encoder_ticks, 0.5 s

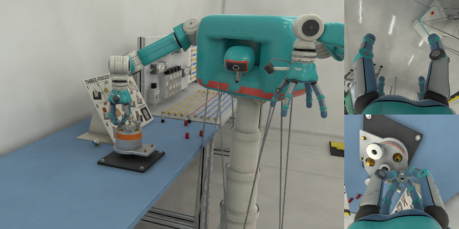R joints 43 45 -42 98 62 -99 138, 459 -265 144, 0 0 -100, -1 -100 0, 17, tips 0 -14 123, 17 0 122, 0 16 122, -13 0 122. L joints 38 82 -24 128 -86 101 -37, 337 366 305, 0 0 -100, 0 -100 0, 126, tips 0 73 123, 73 0 123, 0 -73 123, -73 0 123. Torso joints 551. Base. Camera 1255 792 536, -69 -68 -26, -71 71 3
2542,2557,1567,3158,2752,923,3619,17,0,-14,123,17,0,122,0,16,122,-13,0,122,2478,2975,1774,3499,1072,3201,1627,126,0,73,123,73,0,123,0,-73,123,-73,0,123,551,0,0,2048

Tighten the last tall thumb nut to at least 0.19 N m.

2527,2535,1601,3150,2727,902,3893,1,0,9,108,-14,0,99,0,-17,97,16,0,100,2479,2973,1772,3498,1070,3201,1628,126,0,73,123,73,0,123,0,-73,123,-73,0,123,552,0,0,2048
